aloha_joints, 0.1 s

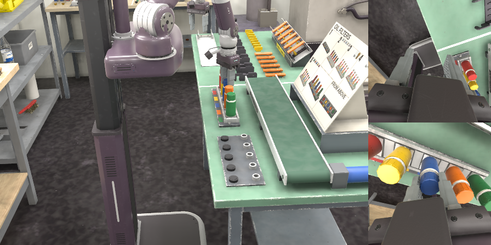R joints -49 47 34 75 0 25 18, 336 128 977, -1 -1 -100, 51 -86 0, 33. L joints 57 25 18 114 0 23 0, 244 477 1111, 0 0 -100, 84 -55 0, 57. Torso joints 911. Base. Camera 112 -1519 1683, 2 88 -47, 100 -4 -4
[1.000, 0.436, 0.312, 1.991, -0.004, 0.398, -0.003, 0.60, -0.851, 0.821, 0.589, 1.310, 0.001, 0.430, 0.312, 0.35, 0.911, 0.000, 0.000, 0.000]

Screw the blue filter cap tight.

[0.999, 0.436, 0.312, 1.991, -0.004, 0.398, -0.002, 0.60, -0.853, 0.820, 0.593, 1.310, -0.005, 0.424, 0.825, 0.00, 0.911, 0.000, 0.000, 0.000]
